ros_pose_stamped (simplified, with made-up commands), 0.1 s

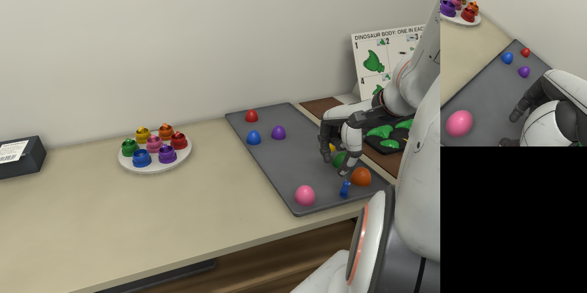R 350 -326 88, 2 0 -100, 96 -28 2, 17, tips 21 39 177, 21 93 178, 9 62 105, -14 57 94, -30 55 85. Base. Camera 42 215 521, 70 -47 -55, -59 -81 -6
pose: {position: {x: 0.3499, y: -0.3263, z: 0.0883}, orientation: {x: 0.800, y: 0.599, z: 0.006, w: 0.006}}
gripper: {position: 0.0170}
thumb: {thumb_x: 0.0212, thumb_y: 0.0395, thumb_z: 0.1768}
index: {index_x: 0.0215, index_y: 0.0935, index_z: 0.1776}
middle: {middle_x: 0.0092, middle_y: 0.0622, middle_z: 0.1051}
ring: {ring_x: -0.0140, ring_y: 0.0573, ring_z: 0.0937}
little: {little_x: -0.0303, little_y: 0.0551, little_z: 0.0846}
base: {forward: 0.0000, left: 0.0000, turn_left: 0.000}

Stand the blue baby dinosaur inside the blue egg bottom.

pose: {position: {x: 0.3188, y: -0.3302, z: 0.0835}, orientation: {x: 0.794, y: 0.608, z: -0.001, w: -0.001}}
gripper: {position: 0.0167}
thumb: {thumb_x: 0.0211, thumb_y: 0.0396, thumb_z: 0.1768}
index: {index_x: 0.0214, index_y: 0.0934, index_z: 0.1778}
middle: {middle_x: 0.0091, middle_y: 0.0623, middle_z: 0.1054}
ring: {ring_x: -0.0142, ring_y: 0.0574, ring_z: 0.0934}
little: {little_x: -0.0299, little_y: 0.0551, little_z: 0.0845}
